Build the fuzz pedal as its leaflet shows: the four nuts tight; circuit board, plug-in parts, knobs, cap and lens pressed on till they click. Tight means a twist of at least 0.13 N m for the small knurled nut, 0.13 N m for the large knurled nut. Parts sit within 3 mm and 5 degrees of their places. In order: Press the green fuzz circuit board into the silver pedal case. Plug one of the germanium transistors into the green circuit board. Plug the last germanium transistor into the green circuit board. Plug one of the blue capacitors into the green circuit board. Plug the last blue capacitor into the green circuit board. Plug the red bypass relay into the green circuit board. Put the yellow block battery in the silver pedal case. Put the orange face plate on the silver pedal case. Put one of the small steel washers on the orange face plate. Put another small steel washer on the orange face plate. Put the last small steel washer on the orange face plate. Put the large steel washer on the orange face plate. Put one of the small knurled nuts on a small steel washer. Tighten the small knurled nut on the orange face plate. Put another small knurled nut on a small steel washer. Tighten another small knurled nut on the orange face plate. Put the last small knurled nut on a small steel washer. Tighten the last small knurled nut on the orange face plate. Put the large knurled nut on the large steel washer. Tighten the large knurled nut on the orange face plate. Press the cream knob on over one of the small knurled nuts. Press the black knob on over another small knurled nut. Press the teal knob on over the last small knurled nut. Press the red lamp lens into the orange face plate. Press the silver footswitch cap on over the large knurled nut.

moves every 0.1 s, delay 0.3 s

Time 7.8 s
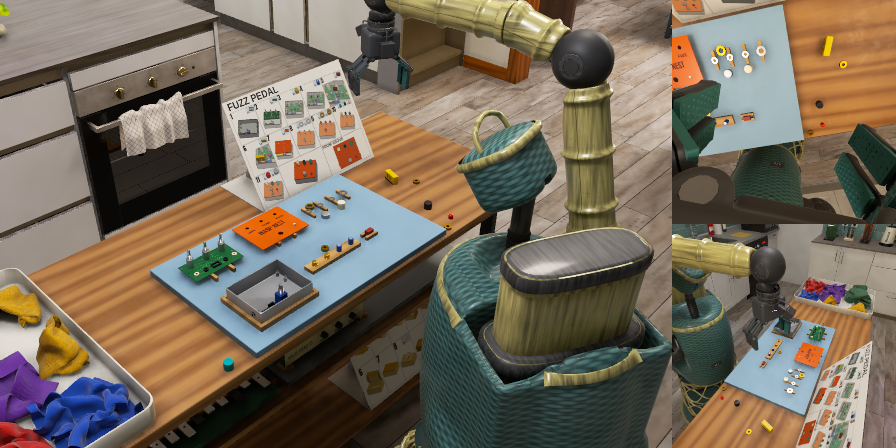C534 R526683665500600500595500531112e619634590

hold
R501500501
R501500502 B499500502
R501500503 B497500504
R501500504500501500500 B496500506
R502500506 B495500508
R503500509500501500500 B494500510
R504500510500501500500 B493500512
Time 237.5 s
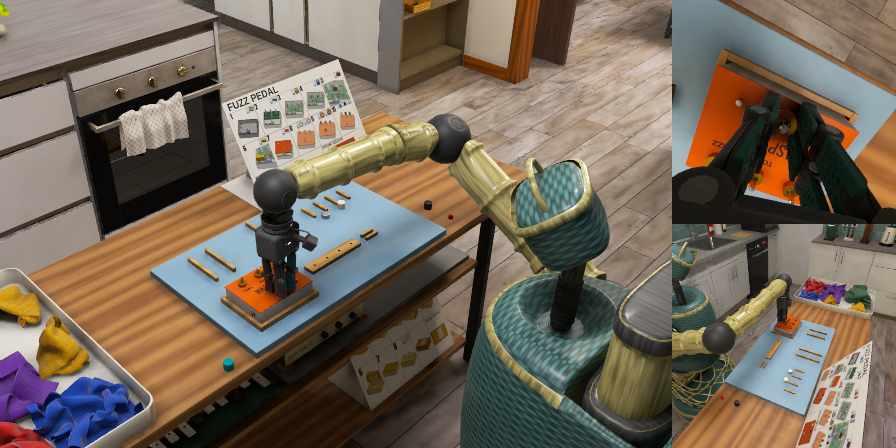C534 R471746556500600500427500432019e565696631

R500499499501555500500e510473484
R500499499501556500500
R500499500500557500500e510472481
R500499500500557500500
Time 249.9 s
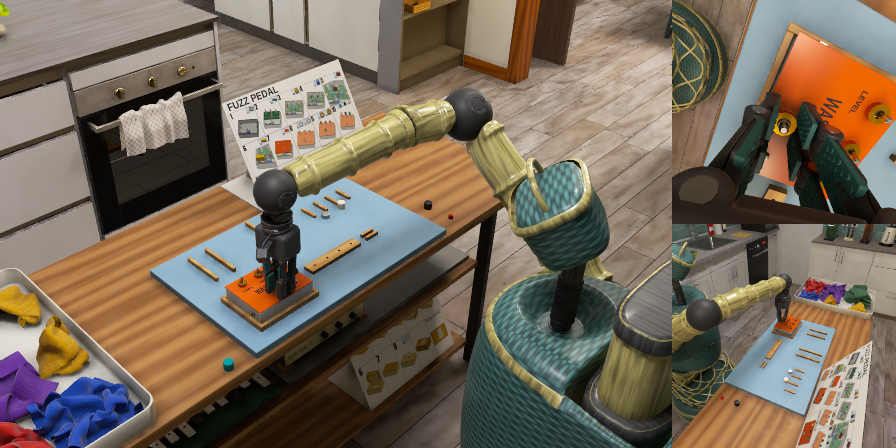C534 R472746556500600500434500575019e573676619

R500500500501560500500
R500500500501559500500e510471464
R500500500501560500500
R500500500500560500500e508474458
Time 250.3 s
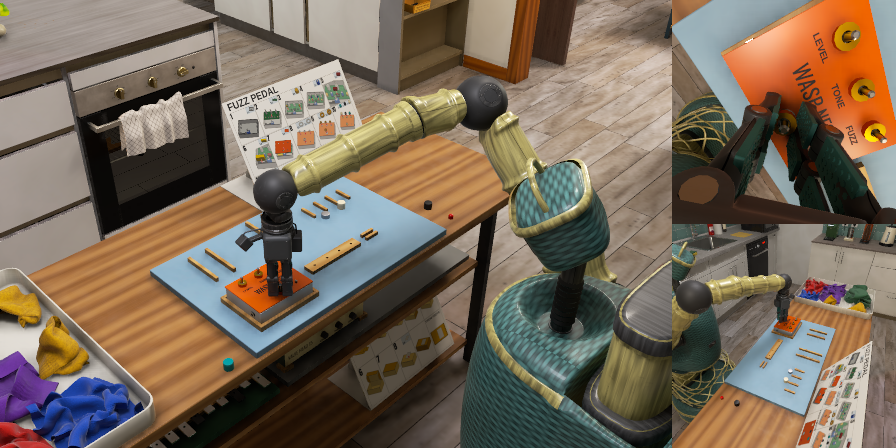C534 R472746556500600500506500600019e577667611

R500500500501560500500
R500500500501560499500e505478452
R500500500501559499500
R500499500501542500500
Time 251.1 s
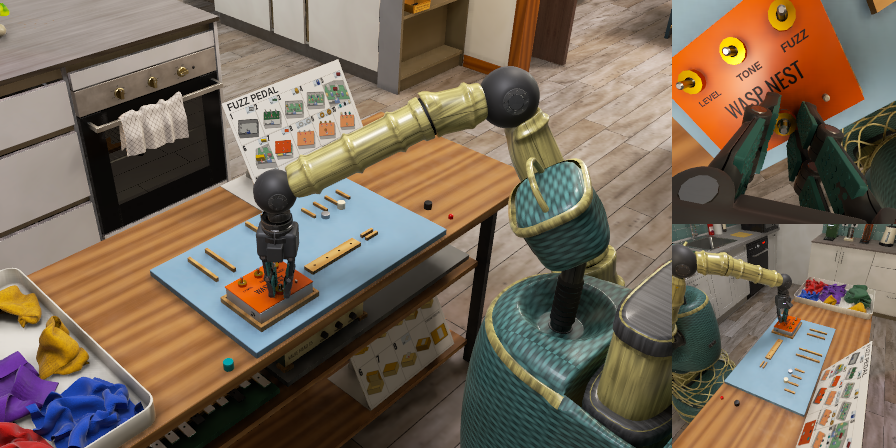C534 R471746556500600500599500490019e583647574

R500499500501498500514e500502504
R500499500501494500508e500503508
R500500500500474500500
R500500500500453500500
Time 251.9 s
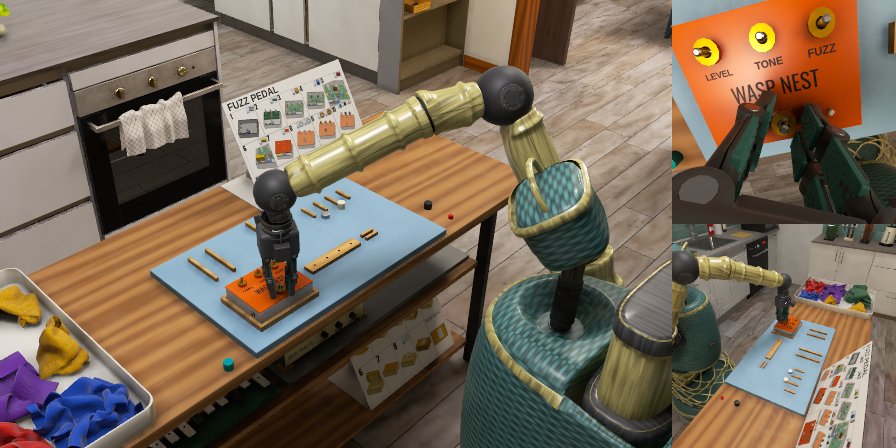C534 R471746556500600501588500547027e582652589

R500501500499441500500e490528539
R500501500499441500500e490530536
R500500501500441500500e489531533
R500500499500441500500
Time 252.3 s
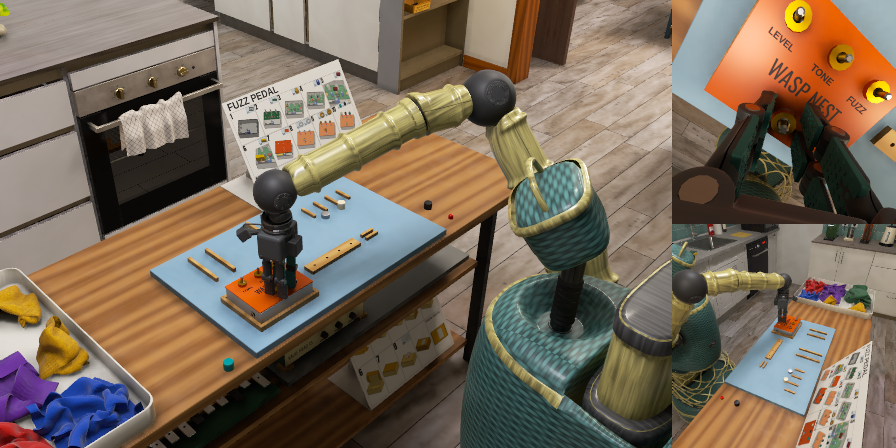C534 R472746556500600500518500598027e578663607

R500500499500442500500e489529525
R500500499500443500500
R499501500500443500500e488529520
R500500500500444500500e488530519
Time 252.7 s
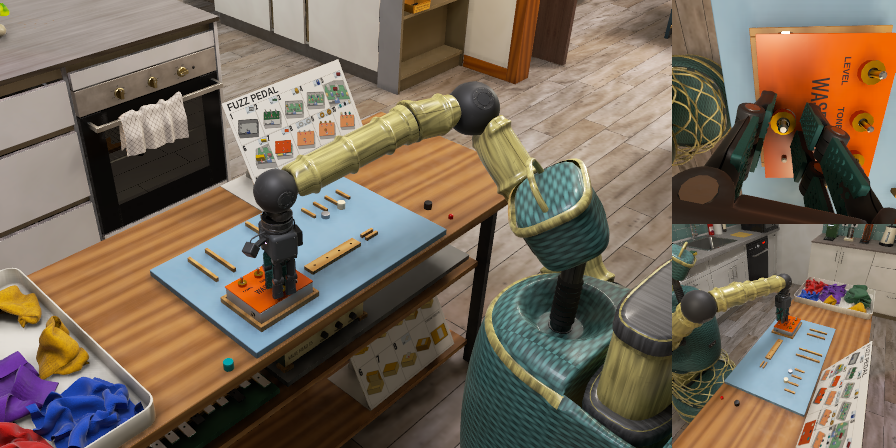C534 R472746556500600500436500576027e573676620

R500501500500443500500
R500501500500443500500e489527514
R500500499501444500500e489527513
R500501500500445500500
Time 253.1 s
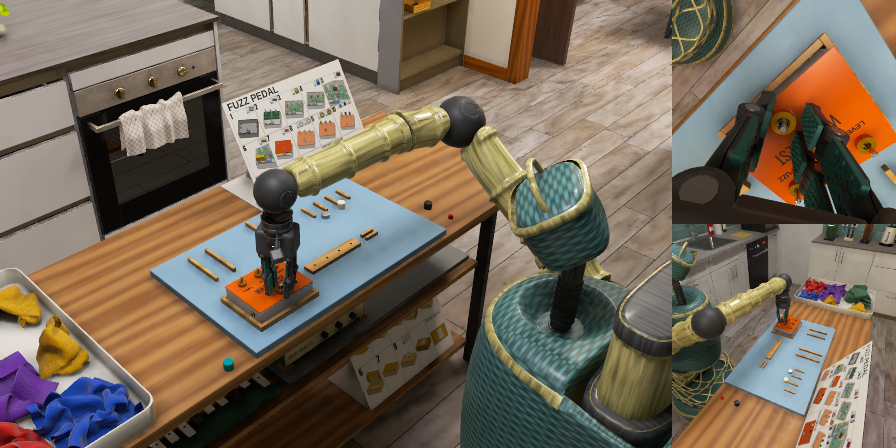C534 R471746557500600500400500502027e569688628

R501500499500446499500e489525509
R501500499500446500500
R499501499500445500500e490524507
R500500499500446500500e489524505
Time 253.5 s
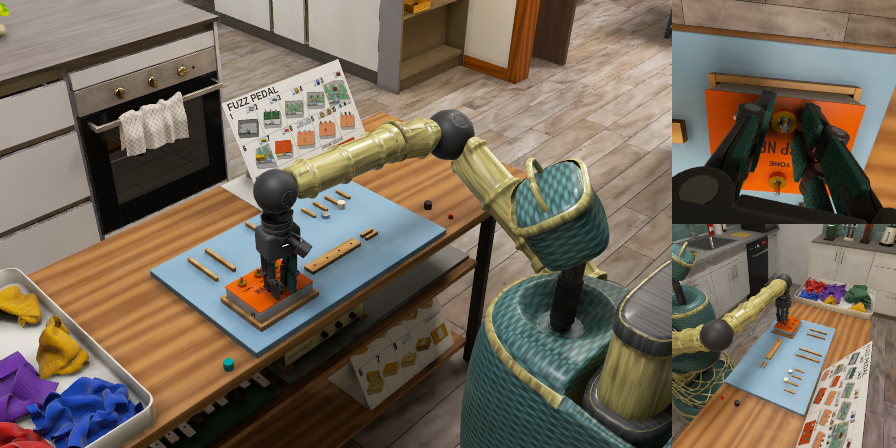C534 R472746556500600500430500428027e564699632

R500500500501446500500e490523505
R500500500501446500500
R500500500500449500485e492519503
R500501499500466500500
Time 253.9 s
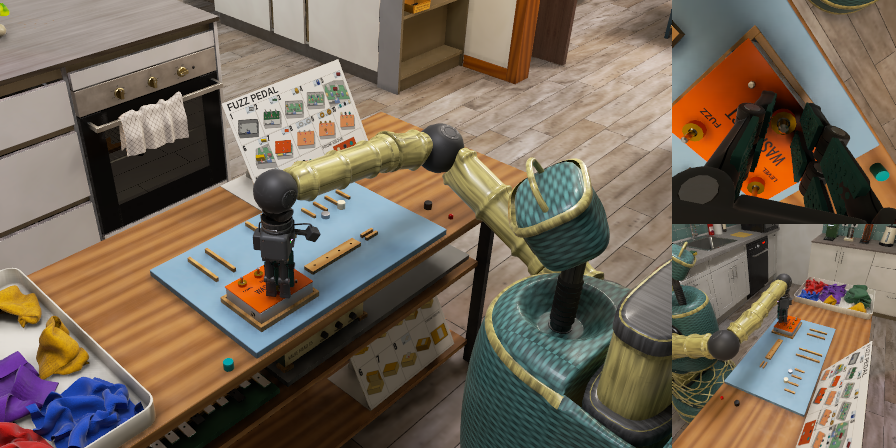C534 R471746556500600500505500400027e560709635

hold
R500500500500517499500e502494499
R500500500500542499500e505486497
R500500500500553500492
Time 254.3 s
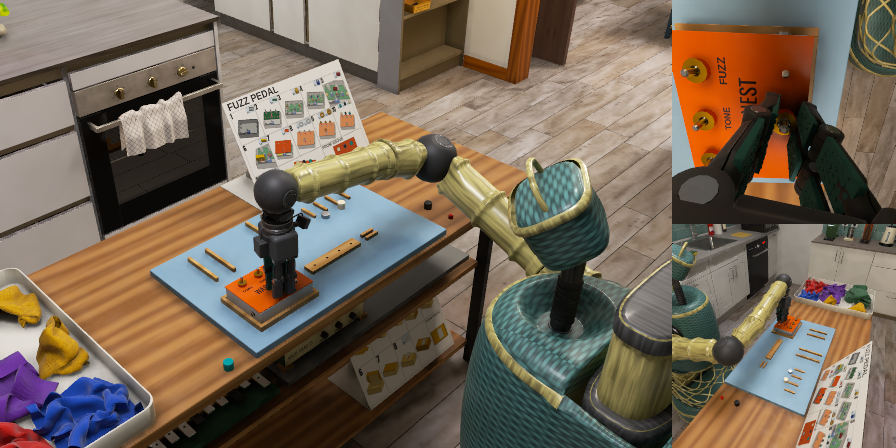C534 R471746556499600500552500415019e558714636

R500500500500554500500e510478496
R500500500501555500500e508479495
R500500500501554500500
R500500500501555500500e510476492
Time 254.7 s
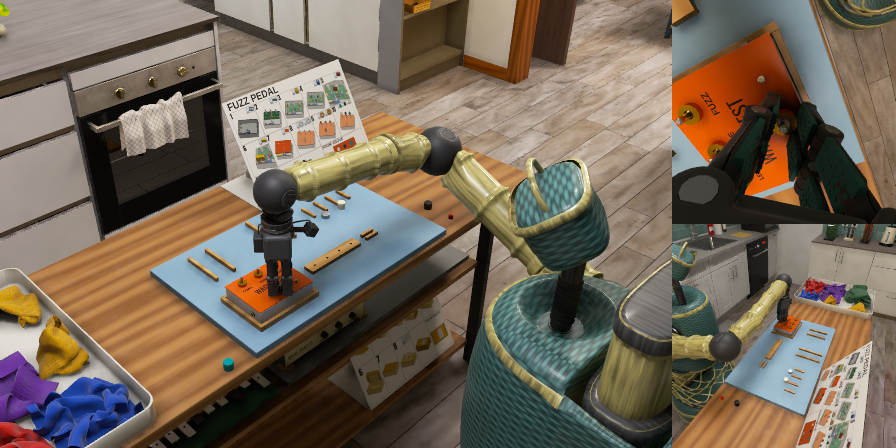C534 R471746556500600499485499401019e561707635

R500500500500555500500
R500500500500554500500e509476490
R500500500501554500500
R500500500501554500500e509474487
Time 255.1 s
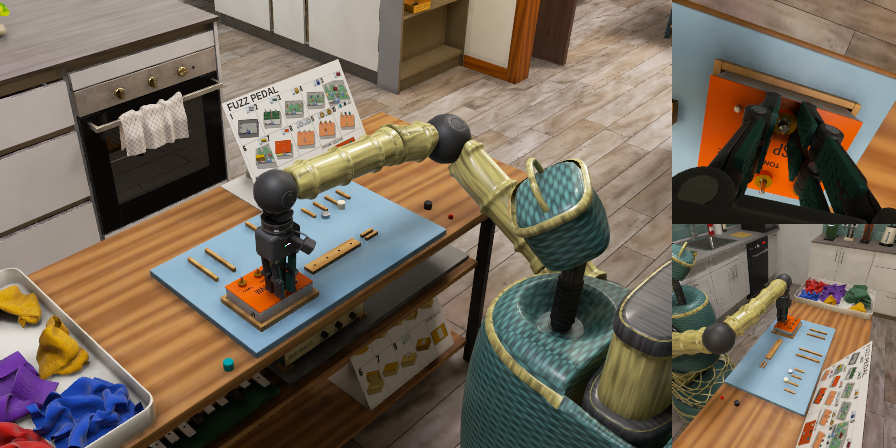C534 R471746556500600500424500435019e564699633

R500500500501556500500
R500500500500557500500e510473483
R500500500500557500500
R500500500500557500500e510472479
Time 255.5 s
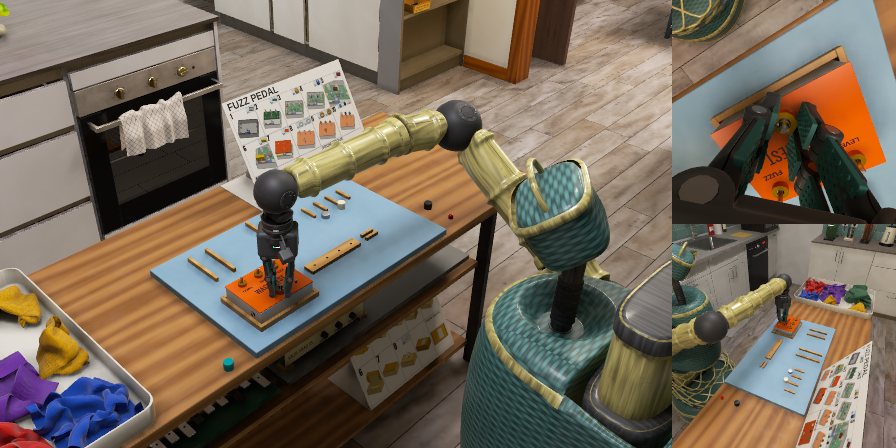C534 R472746556500600500402500521019e569686626

R500500500501557500500e509472477
R500500500501557500500
R500499500501558500500e509471471
R500499500501559500500
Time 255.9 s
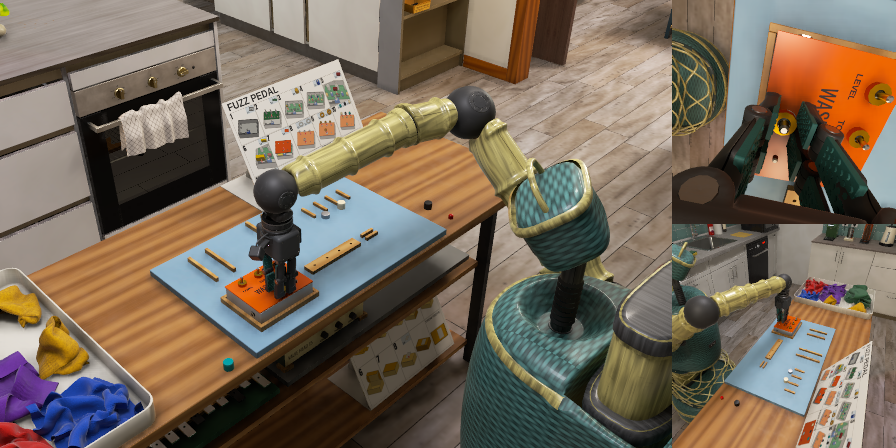C534 R472746556500600500452500588019e574674618

R500499500500560500500e509471464
R500499500501560500500
R500499500501560500500e507474458
R500499499501560500500
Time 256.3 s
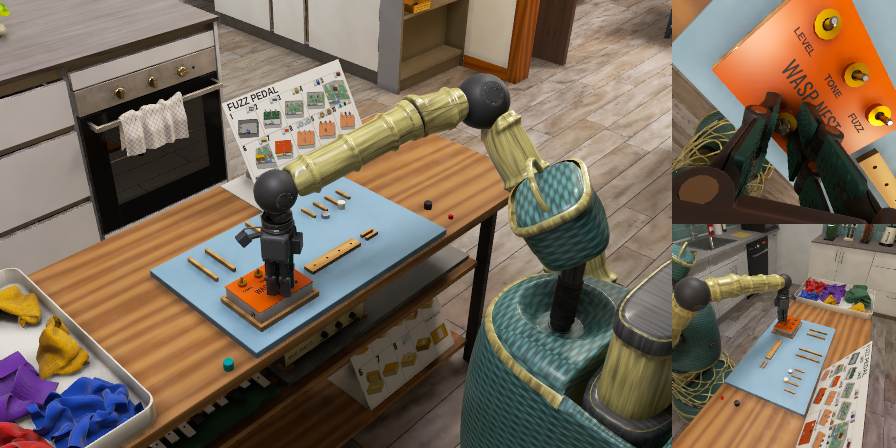C534 R472746556500600500536500593019e579662605

R500499500500560500500e506477453
R500499500500561500500
R500499500501546500500e503486461
R500499500501522500500
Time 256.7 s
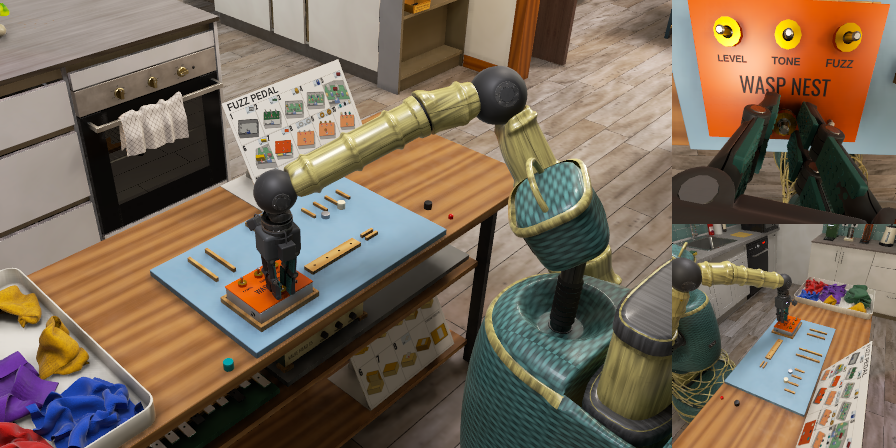C534 R471746556500600500595500531021e582651586

hold
hold
R500499500500501500500
R500499500500510500500
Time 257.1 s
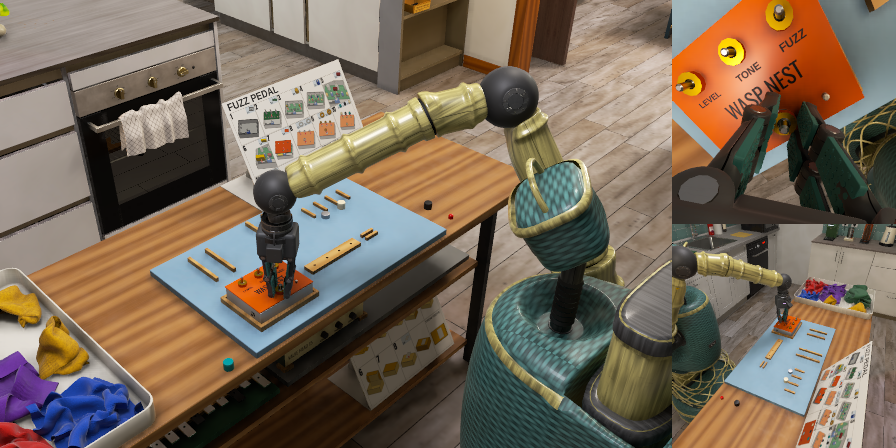C534 R471746556500600500599500490020e583648577

R500499500500518500500
R500499500501514500500
hold
hold
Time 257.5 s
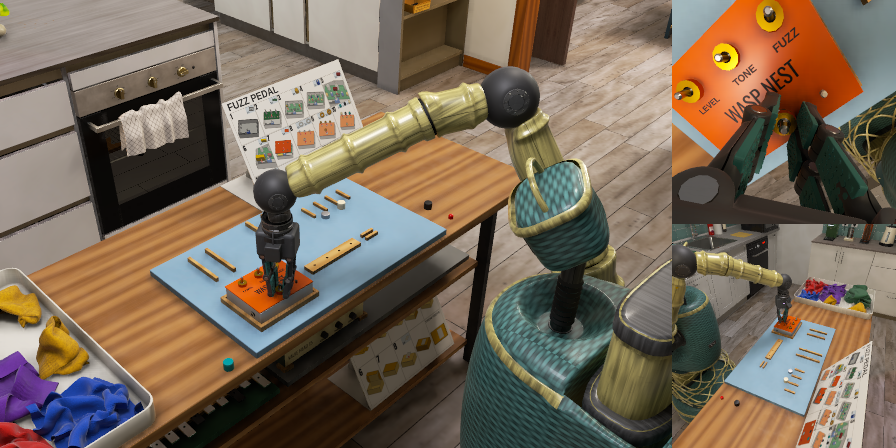C534 R471746556500600499597500476019e583646573

R500499500500509500500e500500500
R500499500500516500500e500501505
R500499500500512500500
hold
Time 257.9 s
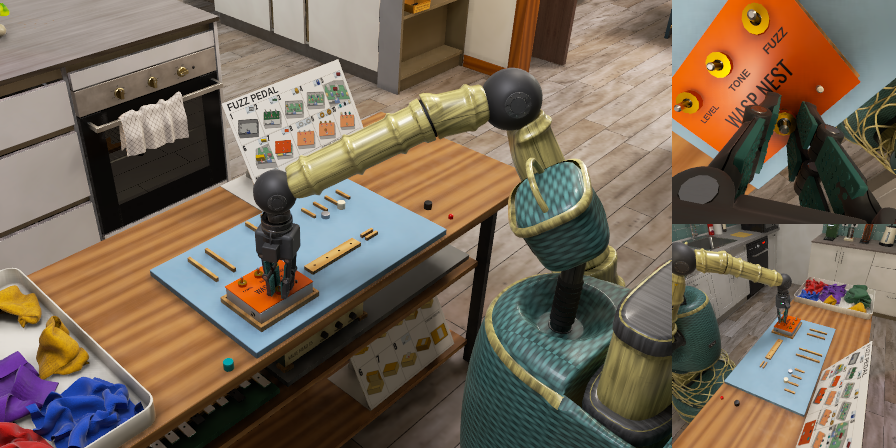C534 R471746556500600500595500470019e583646571

hold
R500500500500501500514
R500500500500501500509
hold
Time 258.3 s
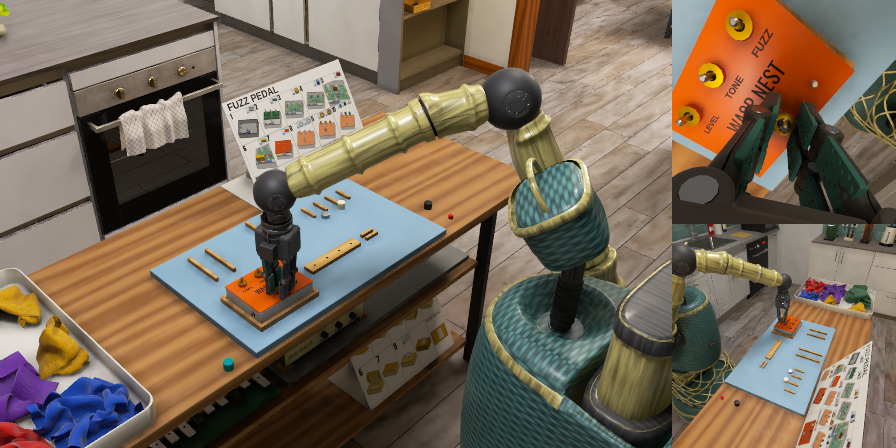C534 R471746556500600500590500457019e583646572

hold
R500497500
R500486500e504498503
R501475504500499500500e509497506
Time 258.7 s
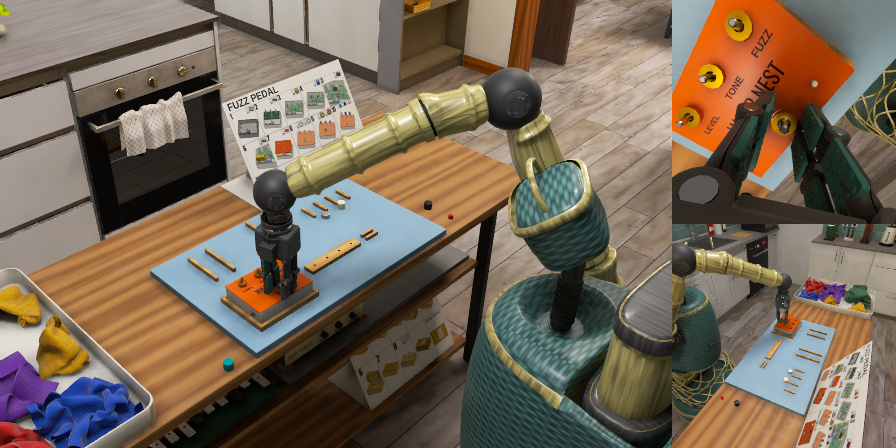C534 R471746556500600500590500456028e583646572

R507475520500495500500e514497516
R513483537500490500508e518499528
R518494553500485500500e521503542
R521504561500480500500e523508551
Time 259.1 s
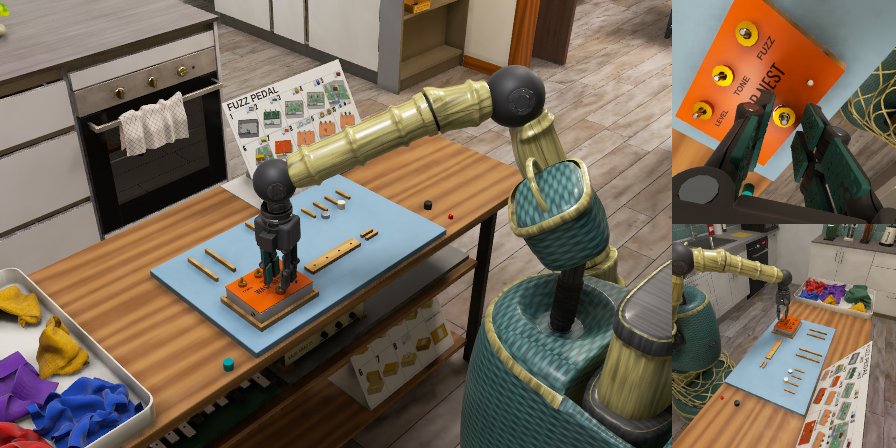C534 R473738560500600500591500459028e587645575

R522508564500476500500e523512555
R522508565500474499500e524515555
R523507565500472499500e525518555
R522508566500471500500e526521553
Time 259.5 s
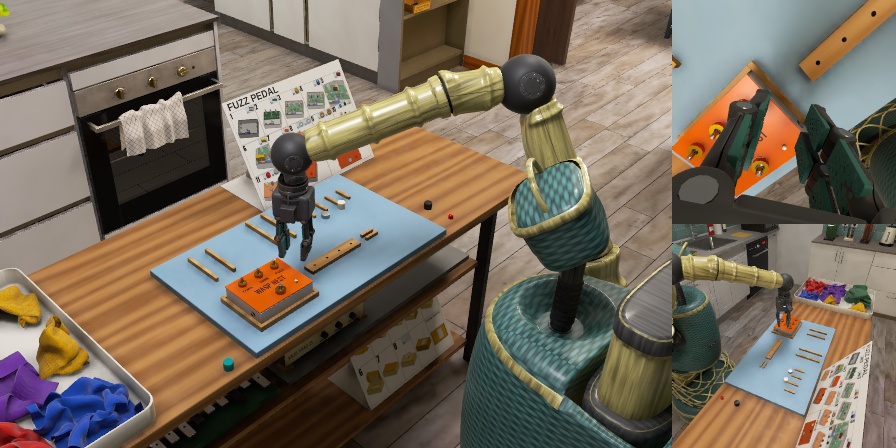C534 R481738584500600500599500487036e596648596

R522508567501471500500e526524551
R521508565501472500500e525526547
R521509563501473500500e524526542
R521509562501476500500e523525537
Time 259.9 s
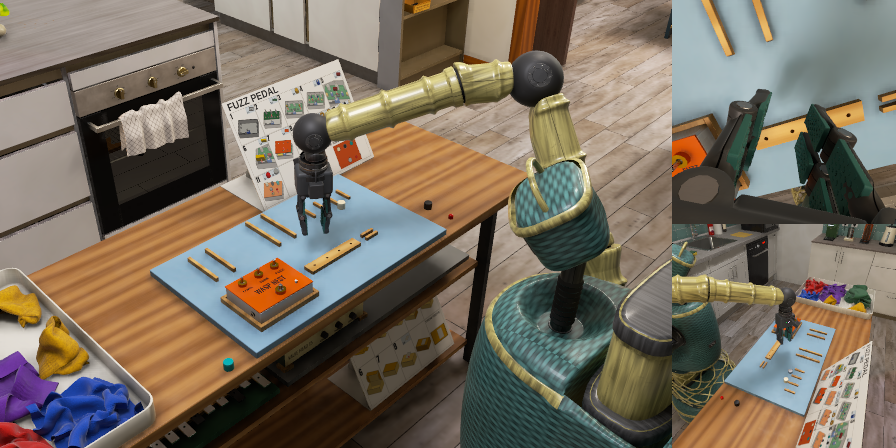C534 R490741613500600499596500529036e608657620

R520507557501480499500e520522530
R516505549501484499500e516519524
R512504539501488500500
R510504532500492500500
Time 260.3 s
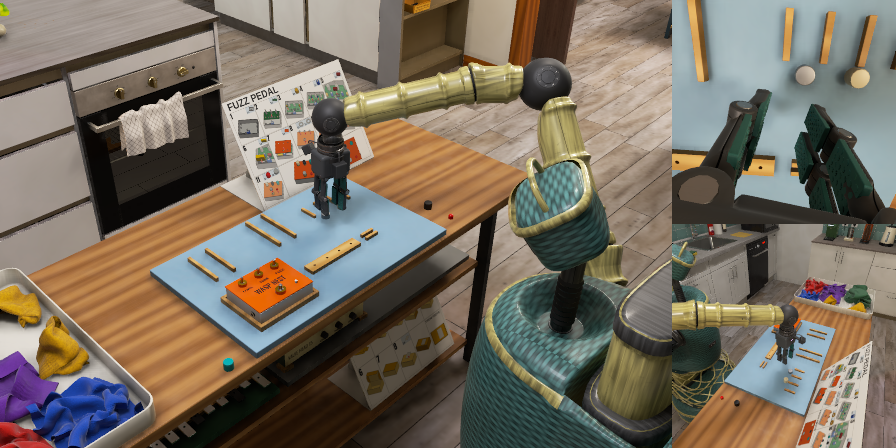C534 R499745640500600500579500561036e618668636

R507506520500495500500
R503507510
R501505504501499500500
hold
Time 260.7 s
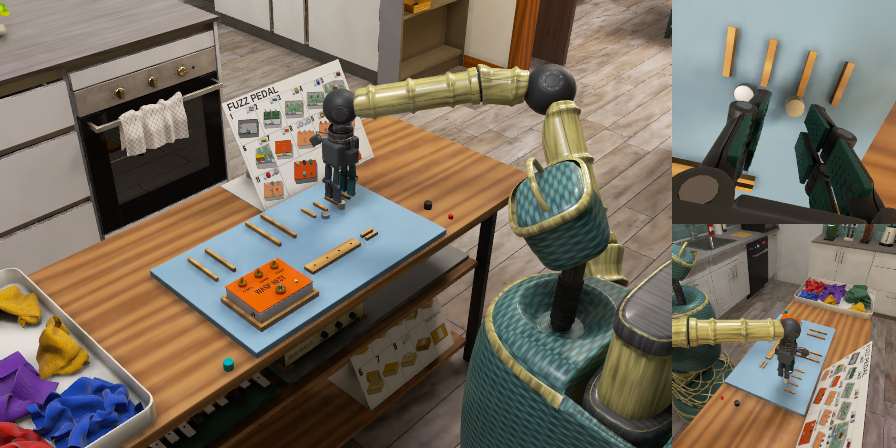C534 R503747654500600499570501571036e622674643

hold
hold
hold
hold
R499500499
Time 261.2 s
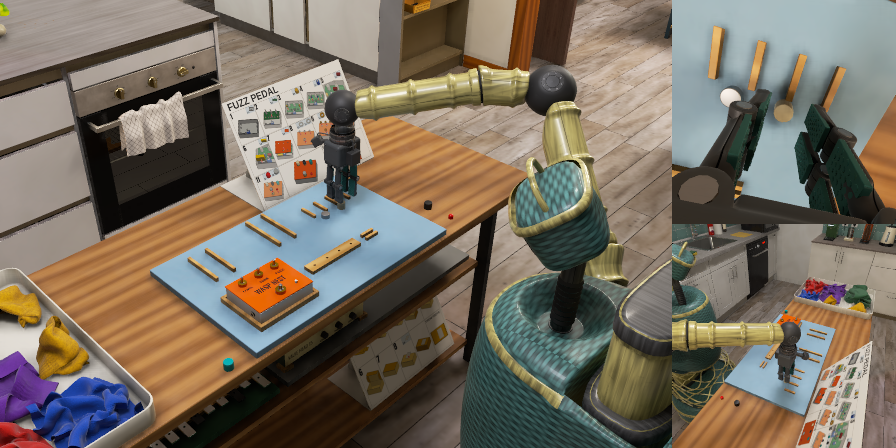C534 R504749655500600500570500572036e622674643

hold
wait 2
R500509500500500500493
R500518500
R500519500e498507505
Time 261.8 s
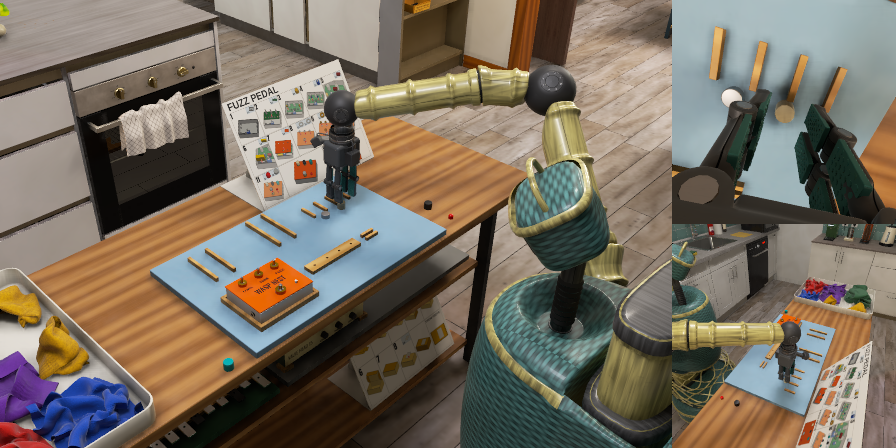C534 R503749655500600500570500572036e622674643

R500514499e499506505
R500507499
hold
hold
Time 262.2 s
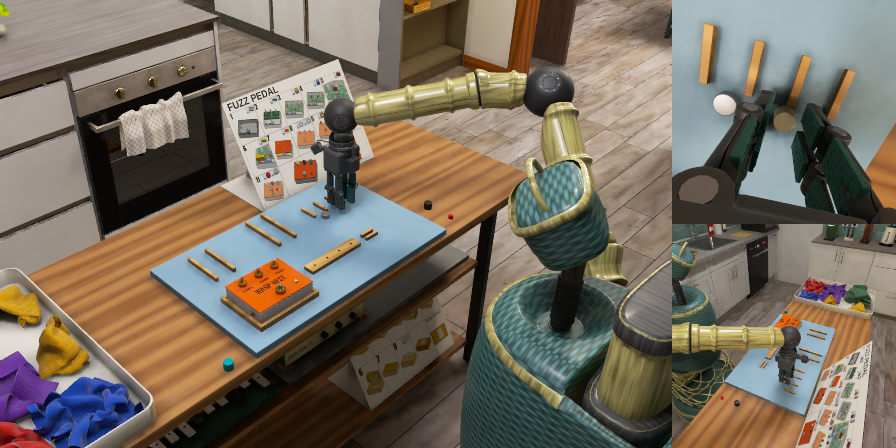C534 R503755655500600500570500572029e621676645

R500499500500500500471
hold
hold
hold
